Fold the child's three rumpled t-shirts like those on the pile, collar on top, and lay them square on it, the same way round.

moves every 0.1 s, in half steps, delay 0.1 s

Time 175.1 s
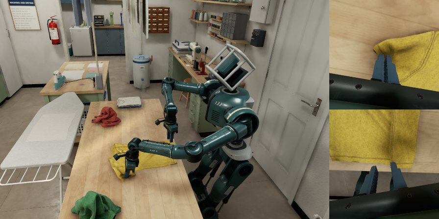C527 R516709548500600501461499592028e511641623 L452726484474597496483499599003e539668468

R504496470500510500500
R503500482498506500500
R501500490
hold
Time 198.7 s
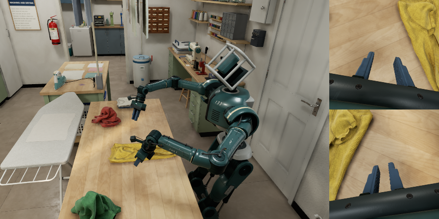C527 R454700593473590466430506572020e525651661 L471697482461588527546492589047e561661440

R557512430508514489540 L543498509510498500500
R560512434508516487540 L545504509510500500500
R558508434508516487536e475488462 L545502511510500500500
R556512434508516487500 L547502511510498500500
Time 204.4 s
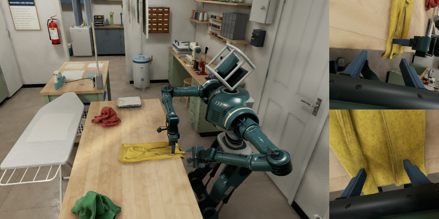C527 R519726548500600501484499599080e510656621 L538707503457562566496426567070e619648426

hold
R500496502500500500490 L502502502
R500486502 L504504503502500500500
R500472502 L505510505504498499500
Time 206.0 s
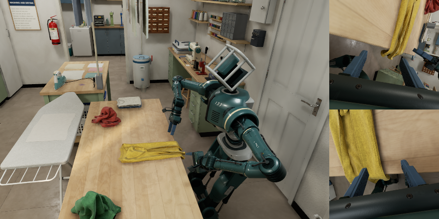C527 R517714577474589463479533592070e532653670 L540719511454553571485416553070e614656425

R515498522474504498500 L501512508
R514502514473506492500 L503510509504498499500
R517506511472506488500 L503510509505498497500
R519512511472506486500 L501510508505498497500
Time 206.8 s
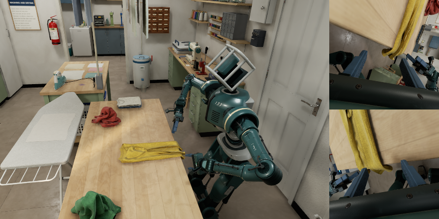C527 R524717583479570432493568573070e560655688 L541724515454550574479413545070e611661425

R519528507474506488500 L499508508504498499500
R515524506477504490500 L501508506505498497500
R510518503483504491500 L501504504
R510516501485504492500 L500502502502498498500
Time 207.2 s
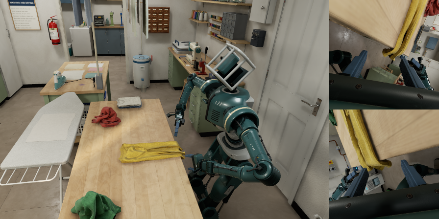C527 R527722585481559421503580559070e564655689 L541726516454548575477412542070e609662426

R510516501487504494500 L500502502
R508516501486504496500 L500504502502500498500
R508516501487502494500 L502504502502500498500
R506514501489502494500 L502502502
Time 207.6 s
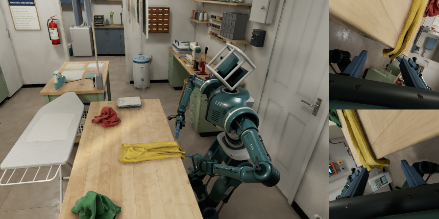C527 R529726585482552417509585551070e565657689 L541726516454547575476412541070e609663426

R504508501492502497500 L500500502502498500500
R504504499494500499500
hold
hold
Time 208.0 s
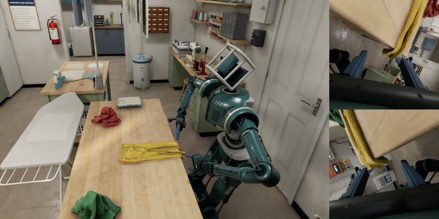C527 R530727585482548414511588546070e566659689 L541726517453547575475412540070e610664426

hold
R500502498500500500515 L499502504500502500515
R501504496502500502500 L497502508500502502500
R501508490501498506500 L496506516497504504500
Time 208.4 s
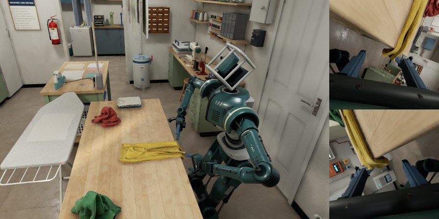C527 R530728585482548414510588547083e566660689 L541727518454546576476411540084e609665426

R500512484501496508500 L495510519495504507500e460500500
R501514482503494509500 L494510527497504508500e441494501
R499512482503496509500e491524495 L494512525497504508500e433490502
R498514484503496509500 L497516522495504507500
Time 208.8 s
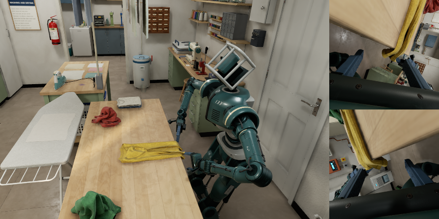C527 R530730581482548414504588548085e564662688 L540728522454546576482411542085e602664426

R501514480502494510500 L494514523493506509500
R500510472502492514500 L493512535492508511500
R501510464502494512500 L490510543492508511500
R500504460503496509500 L489504547495506507500
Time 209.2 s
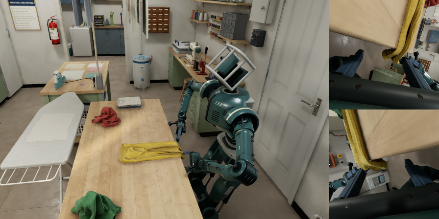C527 R530733576482547414494587549085e561668686 L538731529454546576490412547085e588664428

R501498456501498506500 L489500549495502503500
R503498454 L489500549
R505498456 L489500545
R504498462 L492502537
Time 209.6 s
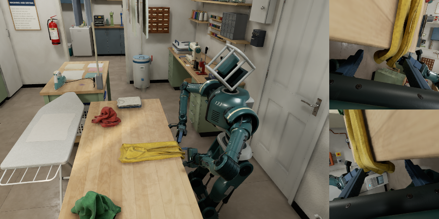C527 R531733567481547414490586549085e550669680 L536732539454547575493414550085e571664435

R504498472 L494502525
R503498482 L496500516
R501500490 L497498510
hold
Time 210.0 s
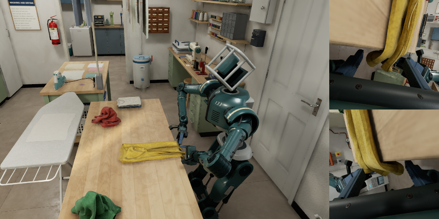C527 R532732561481547414491586550085e543670676 L534732544454547575493414550085e563665439

hold
hold
R502496502501500496470 L502498500502500498470
R503492505499502494500 L504496501505498495500
R505490505499504492500 L506494499505496493500
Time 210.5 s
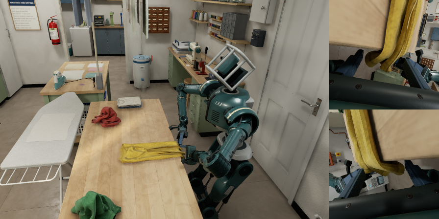C527 R532732561482548414491586550080e542670675 L534731544454547576493413549083e563665440

R505492505499504492500 L504494499503496494500
R504494503 L502496500503496496500
hold
L500498500500500500500
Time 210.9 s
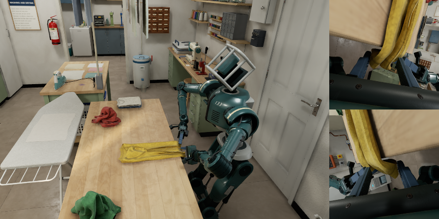C527 R533730562482548414497587549055e543668676 L535730544454547576488412547055e564666439

hold
hold
hold
R500500502499502496460 L500500498503498496460
R500498502497504491460 L500500498503496494460
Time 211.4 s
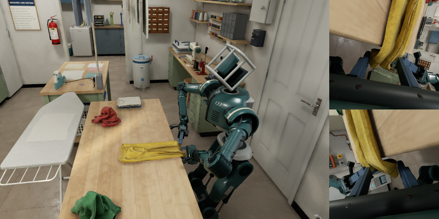C527 R533730562482548414497587549055e543668676 L535730544454547576488412547055e564665439

R499498504497504491460 L501500496503496492460
R499498504497504491460 L501498496505496493460
R499498504499504492490 L501498496505496493464
R500498502499504492490 L501498496505496493500
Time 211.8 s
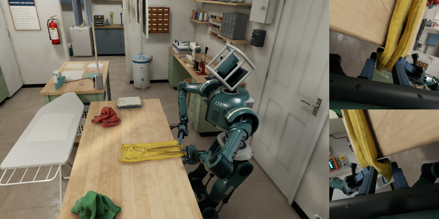C527 R533730563482548414503588548027e544668677 L535730543454547576482412544027e566666438

R500498502497506493490 L501498496503496492500
R501500504497506493490 L501498496503496494500
R501500504499502496492 L501500496503496496500
R500500502500500498494
